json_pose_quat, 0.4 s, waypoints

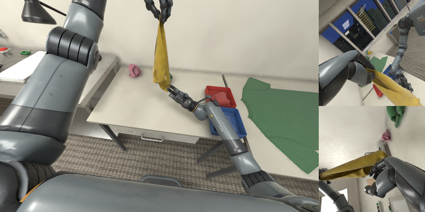R 546 -19 1027, -16 67 73, 74 57 -36, 29, tips 17 24 124, 26 70 125, 6 70 124, -13 40 67. L 617 53 1302, -7 -34 -94, 35 87 -34, 0, tips 16 -47 120, 24 -56 125, 6 -56 124, -13 -51 121. Base. Head 6 52. Camera 125 8 1415, 61 6 -79, 10 -99 0
{"right": {"position": [0.546, -0.019, 1.027], "rotation": [0.858, -0.298, -0.219, -0.357], "gripper": 0.029, "thumb": [0.017, 0.024, 0.124], "index": [0.026, 0.070, 0.125], "middle": [0.006, 0.070, 0.124], "ring": [-0.013, 0.040, 0.067]}, "left": {"position": [0.617, 0.053, 1.302], "rotation": [0.001, -0.182, -0.968, 0.174], "gripper": 0.000, "thumb": [0.016, -0.047, 0.120], "index": [0.024, -0.056, 0.125], "middle": [0.006, -0.056, 0.124], "ring": [-0.013, -0.051, 0.121]}, "base": [0.000, 0.000, 0.000], "head": [0.104, 0.908]}

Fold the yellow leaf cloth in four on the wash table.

{"right": {"position": [0.548, 0.004, 1.024], "rotation": [0.904, -0.306, -0.135, -0.268], "index": [0.026, 0.071, 0.125], "middle": [0.006, 0.071, 0.125], "ring": [-0.013, 0.040, 0.066]}, "left": {"thumb": [0.021, -0.072, 0.106], "index": [0.022, -0.036, 0.115], "middle": [0.006, -0.046, 0.120], "ring": [-0.013, -0.052, 0.121]}, "base": [0.000, 0.000, 0.001], "head": [0.102, 0.907]}
